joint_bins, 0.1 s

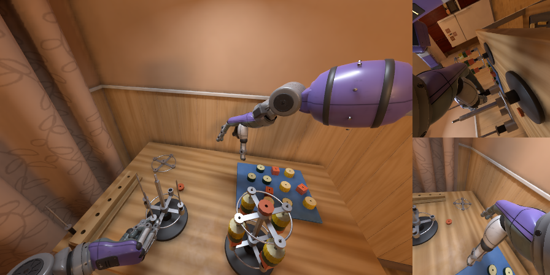R joints 126 43 -121 99 -73 35 -158, 509 -81 223, -14 22 -97, 85 53 0, 96, tips 15 -12 123, 24 104 125, 6 106 125, -10 40 66. L joints -23 56 -3 128 -45 27 1, 325 148 102, 90 -37 -21, 37 93 -3, 0, tips 15 -36 124, 16 -57 126, 6 -45 62, -10 -43 56. Torso joints 520. Base. Camera 115 0 534, 82 0 -57, 0 -100 0

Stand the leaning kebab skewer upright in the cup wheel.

128 128 128 128 128 128 128 255 128 128 128 128 128 128 128 128 128 128 128 128 129 127 127 127 128 129 127 0 128 128 128 128 128 128 128 128 128 128 128 128 128 128 128 128
